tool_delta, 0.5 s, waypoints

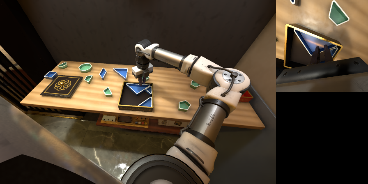R 25 484 511, 0 100 -1, 86 0 51, 15. Base. Head 28 48. Camera 553, 0 74 67, 100 0 0

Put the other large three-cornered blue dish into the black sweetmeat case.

R663470514500501566500 B500500500
